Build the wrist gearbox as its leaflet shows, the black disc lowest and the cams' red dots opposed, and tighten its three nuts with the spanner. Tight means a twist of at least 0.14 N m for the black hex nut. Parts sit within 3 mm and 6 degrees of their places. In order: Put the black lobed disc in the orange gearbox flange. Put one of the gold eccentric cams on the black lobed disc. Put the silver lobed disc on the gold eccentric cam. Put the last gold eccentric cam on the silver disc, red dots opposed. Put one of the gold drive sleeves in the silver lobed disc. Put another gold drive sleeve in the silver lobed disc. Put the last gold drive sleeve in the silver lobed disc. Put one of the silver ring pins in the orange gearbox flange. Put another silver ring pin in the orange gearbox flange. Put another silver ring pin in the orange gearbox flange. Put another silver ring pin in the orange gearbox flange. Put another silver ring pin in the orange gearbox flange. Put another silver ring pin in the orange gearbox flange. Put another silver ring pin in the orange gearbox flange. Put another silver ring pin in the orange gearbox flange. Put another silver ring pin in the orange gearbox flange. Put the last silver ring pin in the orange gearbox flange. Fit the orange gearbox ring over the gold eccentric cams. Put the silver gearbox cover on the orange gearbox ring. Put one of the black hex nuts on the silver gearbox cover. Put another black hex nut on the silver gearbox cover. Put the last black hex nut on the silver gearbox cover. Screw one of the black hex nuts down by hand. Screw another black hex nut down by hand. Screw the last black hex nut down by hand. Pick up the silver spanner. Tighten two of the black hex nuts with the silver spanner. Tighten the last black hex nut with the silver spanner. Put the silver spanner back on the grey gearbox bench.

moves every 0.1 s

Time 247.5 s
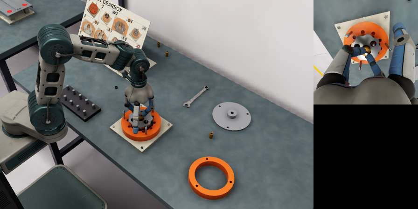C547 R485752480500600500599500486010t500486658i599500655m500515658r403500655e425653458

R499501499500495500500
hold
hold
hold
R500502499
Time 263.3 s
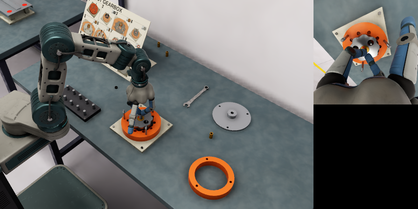C547 R486752481499600501595501468000t500493656i613500647m500509655r387500647e426653460

R500500498500492500500
R500501498500491500500
R500502499500491499500m500497499
R500502499500491499500t500504498i499500501m500496498r501500501
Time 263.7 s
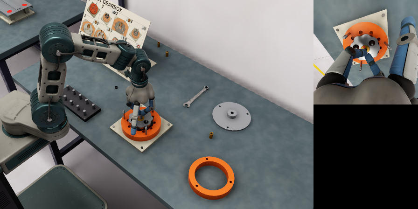C547 R486752480500600501598501479000t500493656i613500647m500509655r387500647e426653460

R500502499500491500500t500503499i498500502m500497499r502500501
R501502499500490500500t500503498i498500501
R501502498500490500500t500503499i501500499r501500500
R500502498500491500500i504500497r499500499
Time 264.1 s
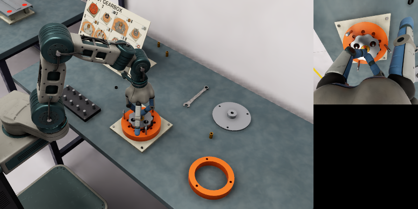C547 R486752480500600501600500493000t500493656i612500648m500509655r389500648e426653459

R500502499500491500500i505500496
R501503499500492500500
R501503499499495500500
hold
